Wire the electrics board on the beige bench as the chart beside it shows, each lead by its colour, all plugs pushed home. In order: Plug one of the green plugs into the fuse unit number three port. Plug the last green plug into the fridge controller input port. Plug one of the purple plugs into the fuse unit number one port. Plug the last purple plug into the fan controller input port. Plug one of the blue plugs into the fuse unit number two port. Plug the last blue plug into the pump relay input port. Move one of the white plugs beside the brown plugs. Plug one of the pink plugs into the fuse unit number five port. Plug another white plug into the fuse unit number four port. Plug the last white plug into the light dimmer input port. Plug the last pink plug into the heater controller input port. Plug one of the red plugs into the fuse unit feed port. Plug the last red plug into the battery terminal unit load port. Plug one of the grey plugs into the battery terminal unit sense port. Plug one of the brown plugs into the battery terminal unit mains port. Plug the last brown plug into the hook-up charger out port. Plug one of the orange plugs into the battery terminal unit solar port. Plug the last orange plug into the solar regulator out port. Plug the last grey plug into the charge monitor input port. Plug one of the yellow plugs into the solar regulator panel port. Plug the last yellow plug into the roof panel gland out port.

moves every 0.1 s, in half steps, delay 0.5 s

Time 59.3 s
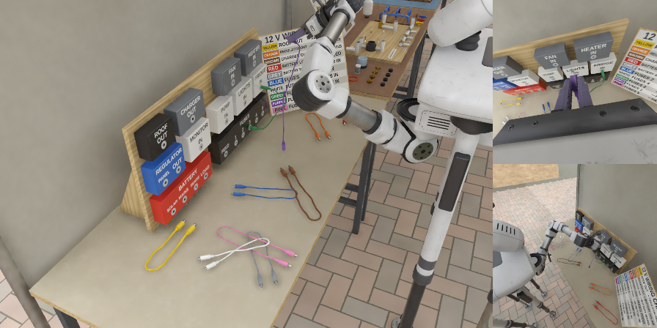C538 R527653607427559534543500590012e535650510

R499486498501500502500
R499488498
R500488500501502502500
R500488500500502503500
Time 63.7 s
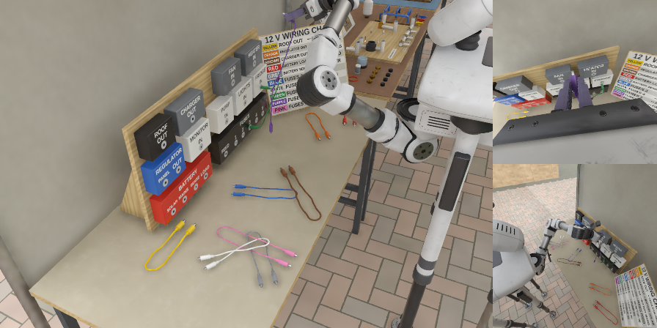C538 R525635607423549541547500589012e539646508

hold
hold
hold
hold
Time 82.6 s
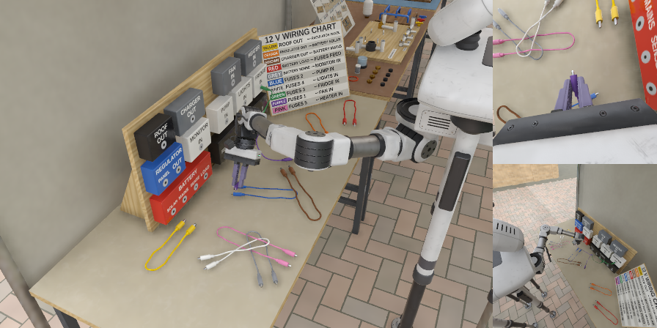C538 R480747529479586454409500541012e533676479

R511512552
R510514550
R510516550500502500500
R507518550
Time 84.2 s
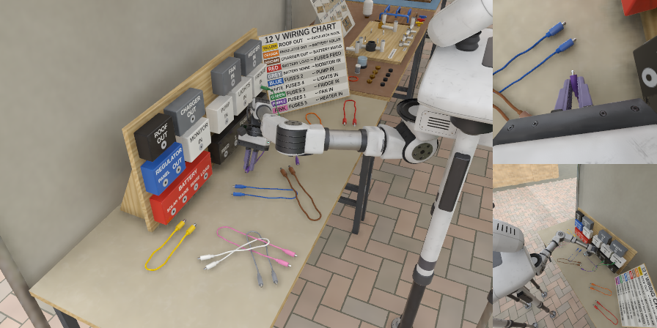C538 R488764571478587456411500545012e522689512

R500500500500502500516
hold
hold
hold
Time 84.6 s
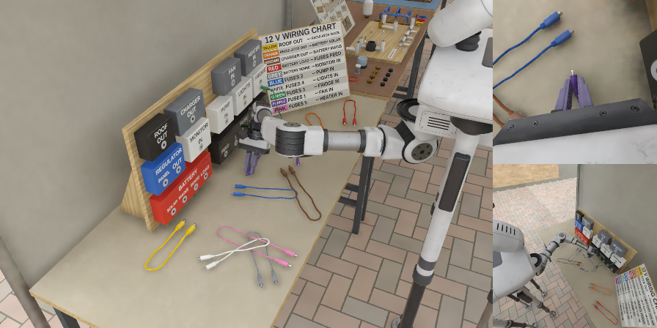C538 R488768572478587456411500545012e522691513

hold
hold
hold
R506486505
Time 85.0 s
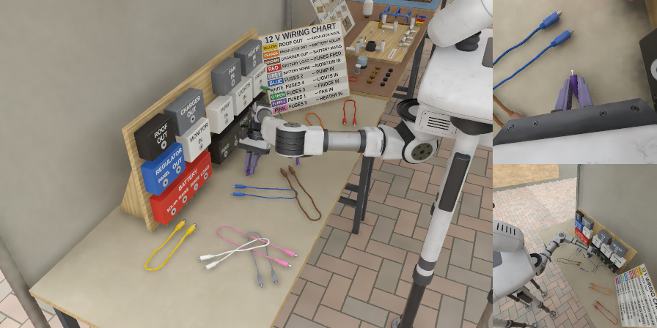C538 R488768572477587456411500546012e522691513

R517470512500498500500
R531452522500494500500
R540440527500490500500e505446526
R546436531500486500500e510422537
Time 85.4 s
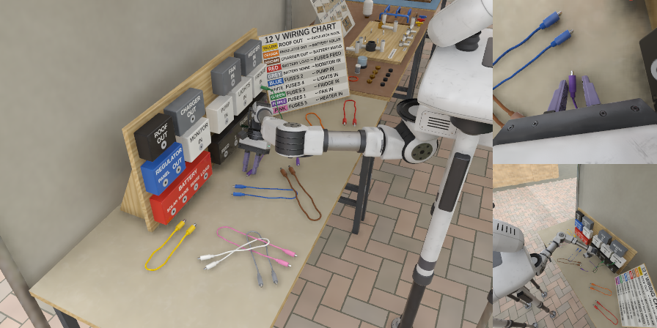C538 R488768572477587456411500546028e522691513

R550436530500482500500e514430539
R558444531499478498500
R566450531499476498500
R572466533502474499500
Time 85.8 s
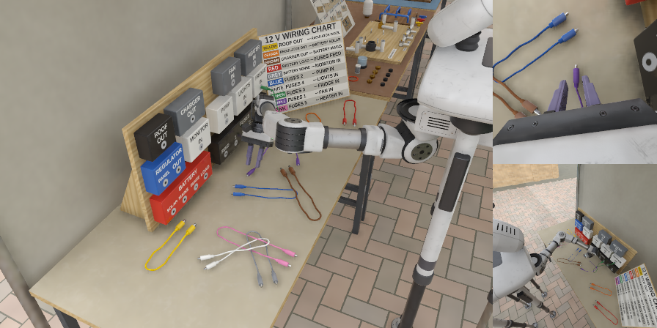C538 R493760575478587456410500543028e522688514

R577484532502472499500
R581492532502470499500
R584494529502468499500
R584494529502470499500
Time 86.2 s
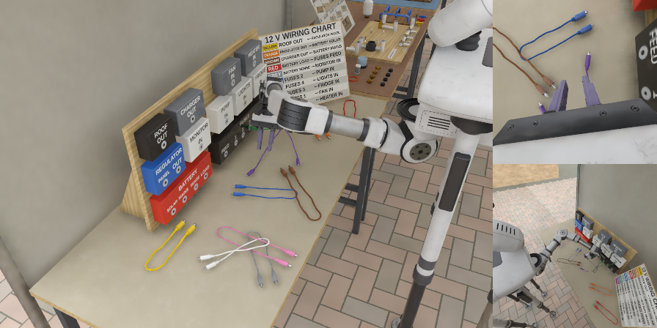C538 R505747582485587453405500530028e525675522

R580496530503470500500
R568496527503474500500
R550496517502482499500
R527498510502490499500
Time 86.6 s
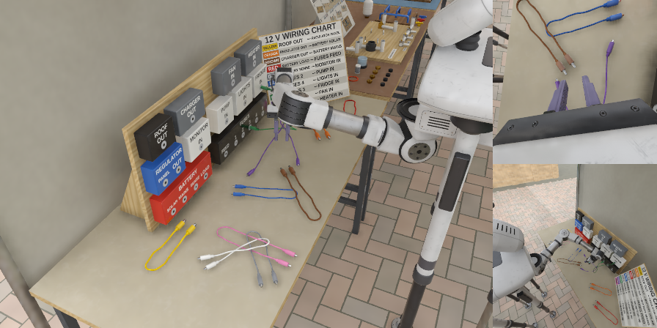C538 R522743588495588452400500509028e526673527

hold
hold
hold
R496510495499504498500
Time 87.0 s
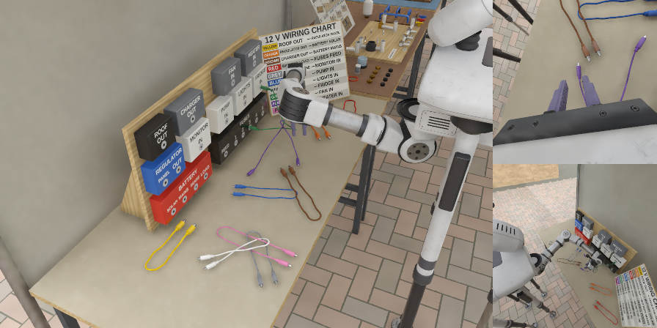C538 R538742594505588453401499489028e527673532

R493524488497508500500
R490542480497510500500
R486554475497512500500
R485558474497514500500
R487554472497516500500
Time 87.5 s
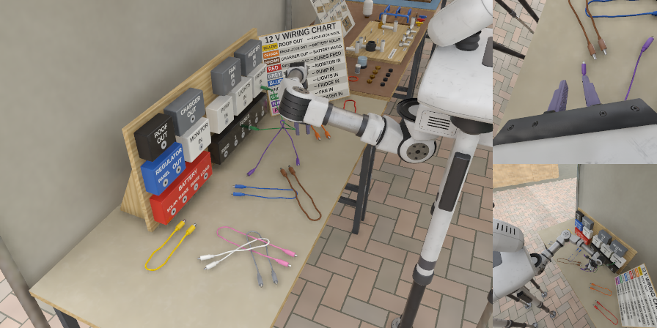C538 R540742595506589454401500486028e527673533

R489542476498512501500
R491530482498508501500
R496516491
R499506498500502500500
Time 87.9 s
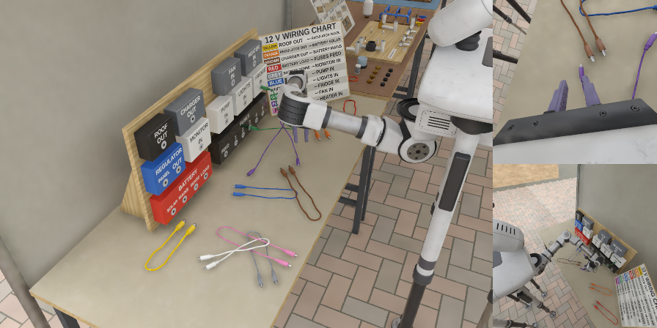C538 R538750591503588452400500493028e526677532

hold
hold
R500502500
R500506500
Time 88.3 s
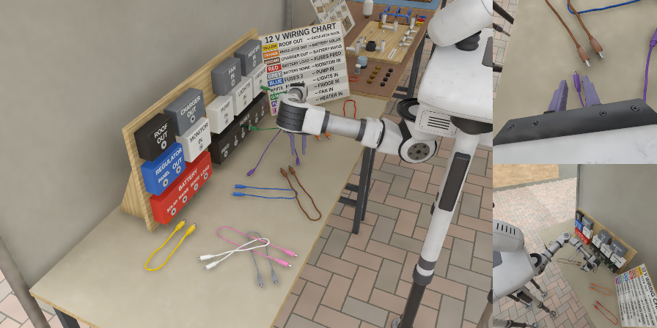C538 R535759586499587450400500502028e524681530

R499510498
R499510498
R500510500
R502508499
R502508499
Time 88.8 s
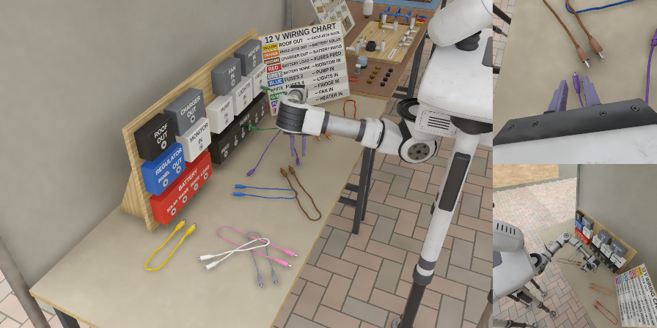C538 R535760586498587450400500503028e524681530

R502510499
R500512500
R500510500
R500510500
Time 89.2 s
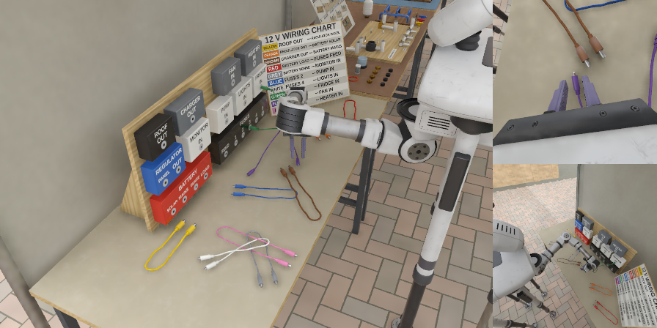C538 R535763585498587450400500503028e524682530

R500510500
R500508500
R500504500
R500502500
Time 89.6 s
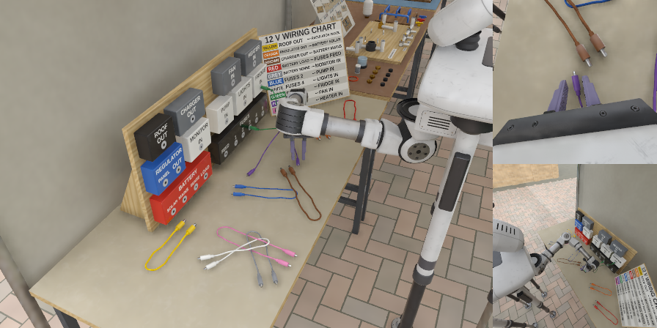C538 R535765585498587450400500503028e524684530

R500502500
R500502500
R500502500
R498502501
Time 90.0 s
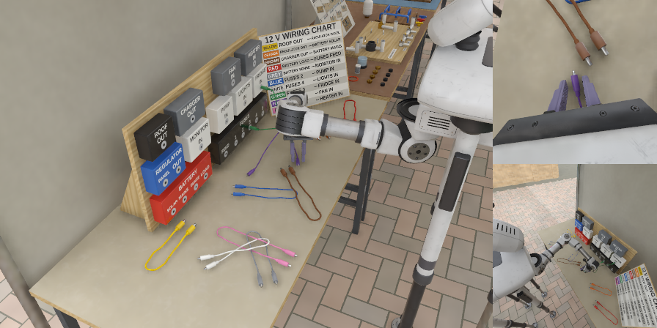C538 R535767585498587450400500503028e524684530

R498502501
R500502500
R500502500
R500502500
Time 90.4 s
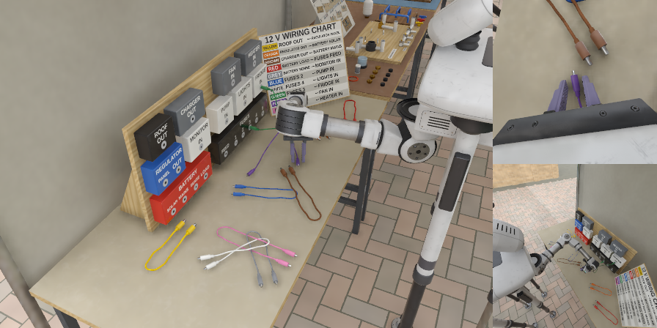C538 R535767585498587450400500503028e524685531

R500504500
R500500500
hold
hold
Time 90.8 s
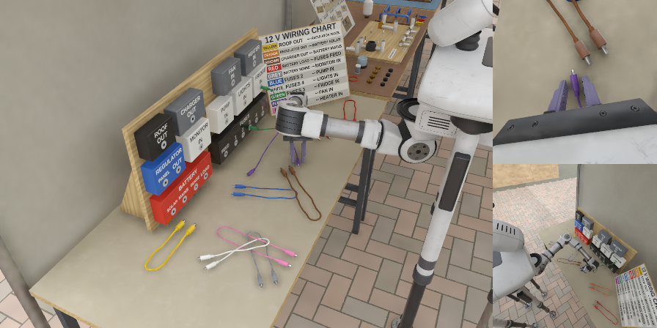C538 R535768585498587450400500503028e524685531

hold
hold
hold
R500500500500500500472
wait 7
R495488496500502500500
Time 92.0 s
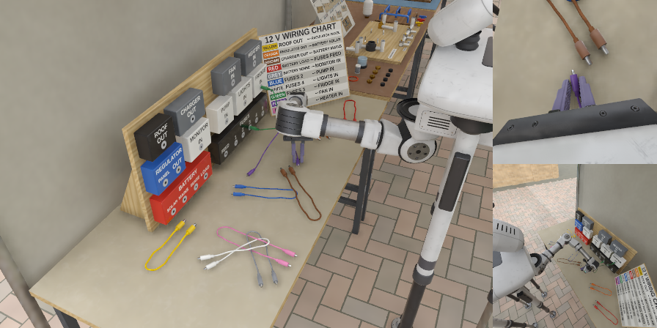C538 R535768585498587450400500503013e524685531

R490474493500504500500
R485458486500506500500
R480450483500510500500
R473448478500512500500
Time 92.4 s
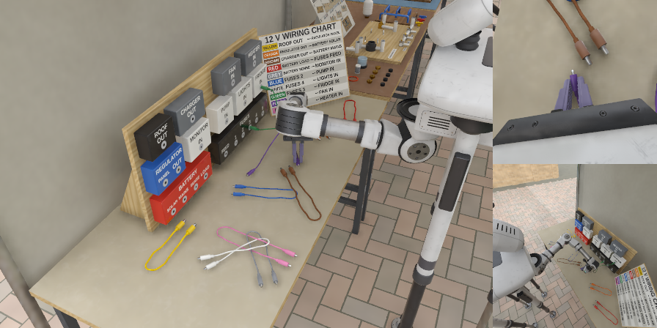C538 R535768585498587450400500503012e524685531

R470452473499512498500
R466454468499512498500
R464456469500514500500
R463458468500514500500
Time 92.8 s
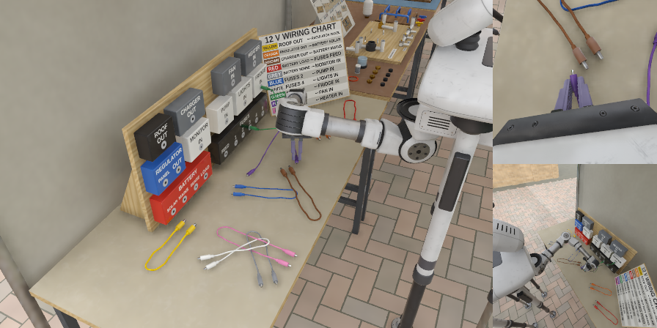C538 R532761583496587450400500507012e524680527

R464458465500514500500
R464458465498514501500
R462456466498514501500
R463456468500514500500
